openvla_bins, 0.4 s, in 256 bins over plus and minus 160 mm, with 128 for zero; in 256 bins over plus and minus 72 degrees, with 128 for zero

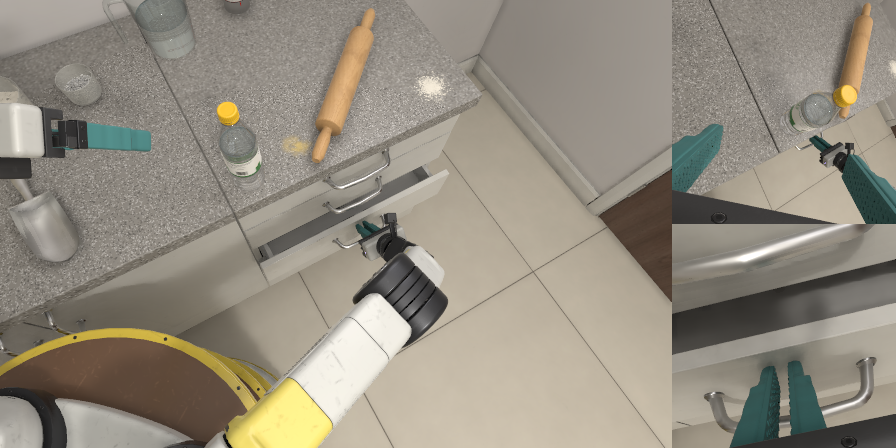R 76 10 1161, -36 -29 88, 87 -44 21, 11. L -292 -104 516, 29 -12 95, 96 7 -28, 110. Camera 1150, 3 -37 -93

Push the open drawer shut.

115 105 137 128 128 128 25 128 128 128 128 128 128 255
